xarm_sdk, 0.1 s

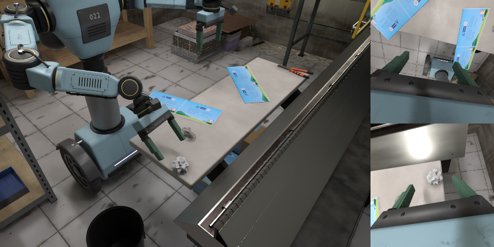R 691 -170 766, 68 6 -73, 9 -100 0, 94. L 500 252 912, 0 0 -100, 0 -100 0, 110. Camera 1091 -554 1315, -51 57 -64, 75 67 0
right.set_servo_cartesian([691.0, -170.0, 766.4, 179.7, -43.1, 5.5])
right.set_gripper_position(726)
left.set_servo_cartesian([499.6, 251.8, 911.8, -180.0, 0.0, 0.0])
left.set_gripper_position(850)

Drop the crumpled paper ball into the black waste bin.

right.set_servo_cartesian([692.2, -170.1, 760.4, 180.0, -44.2, 5.4])
left.set_servo_cartesian([499.5, 251.7, 911.9, -180.0, 0.0, 0.0])
